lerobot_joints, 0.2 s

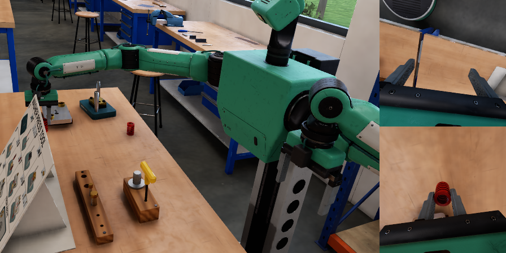R joints 81 55 -82 68 -95 88 -70, 684 -506 960, 0 -1 -100, 99 -14 1, 30. L joints 122 90 -89 132 -67 114 -133, 333 417 1172, 0 0 -100, 0 100 0, 110. Torso joints 653. Base. Camera 892 802 1592, -50 -75 -43, -85 51 11
{"right_j1.pos": 81.5, "right_j2.pos": 54.9, "right_j3.pos": -82.2, "right_j4.pos": 67.8, "right_j5.pos": -95.3, "right_j6.pos": 88.5, "right_j7.pos": -69.6, "right_grip.pos": 27, "left_j1.pos": 122.0, "left_j2.pos": 89.9, "left_j3.pos": -89.0, "left_j4.pos": 132.0, "left_j5.pos": -66.5, "left_j6.pos": 113.9, "left_j7.pos": -132.9, "left_grip.pos": 100, "t1.pos": 653.1, "forward.pos": 0.0, "left.pos": 0.0, "turn_left.pos": 0.0}

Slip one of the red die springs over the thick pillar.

{"right_j1.pos": 82.6, "right_j2.pos": 59.0, "right_j3.pos": -81.5, "right_j4.pos": 72.4, "right_j5.pos": -94.6, "right_j6.pos": 90.5, "right_j7.pos": -69.1, "right_grip.pos": 0, "left_j1.pos": 122.1, "left_j2.pos": 90.0, "left_j3.pos": -88.9, "left_j4.pos": 132.1, "left_j5.pos": -66.5, "left_j6.pos": 113.9, "left_j7.pos": -132.9, "left_grip.pos": 100, "t1.pos": 653.2, "forward.pos": 0.0, "left.pos": 0.0, "turn_left.pos": 0.0}
